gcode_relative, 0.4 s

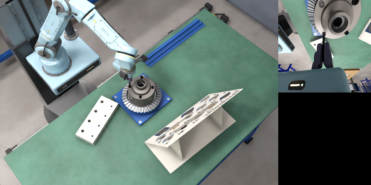R 524 161 193, 0 0 -100, 99 16 0, 5. Base. Camera 1176 -290 1453, -39 30 -87, 66 75 -4

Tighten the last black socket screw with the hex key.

G91 G1 X-0.6 Y1.6 Z0.7 A-0.1 B0.4 C42.4 S0.0
